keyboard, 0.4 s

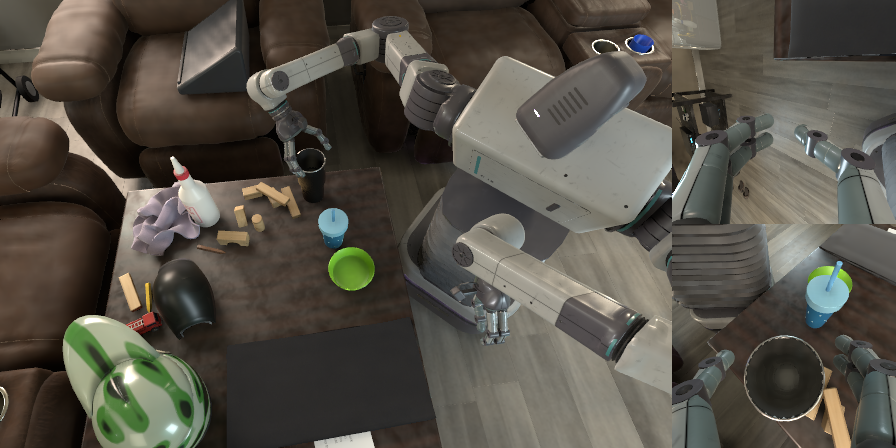R -67 857 693, 51 76 -40, -62 1 -79, 109, tips 0 -63 146, 12 62 147, -12 62 147. L 324 820 188, 8 82 -57, -10 57 81, 22, tips 0 20 145, 12 -19 146, -12 -19 147. Camera 1060, 0 87 49, 100 0 0

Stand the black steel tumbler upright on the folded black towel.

R> a8 f36 w6 x8 thumb 0 -1 -1 index 0 3 -1 middle 0 1 -1 L> x1
